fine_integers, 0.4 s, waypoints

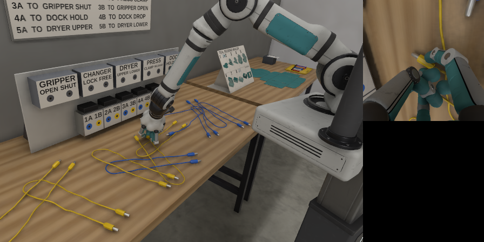R 617 313 25, 50 -4 -87, -64 65 -40, 32, tips 0 28 99, 16 -5 147, 16 22 108, -9 13 147, 14 5 118. Base. Camera -252 791 593, 71 -54 -45, -57 -82 9
61688,31295,2454,-10969,24296,-3487,3180,0,2849,9901,1565,-514,14651,1579,2212,10811,-944,1295,14672,1436,476,11839,0,0,0

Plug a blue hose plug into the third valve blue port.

61812,31315,1510,-10962,24275,-3489,3159,0,2787,10040,1556,-500,14653,1562,2221,10823,-905,1353,14668,1563,537,11635,-1,0,0
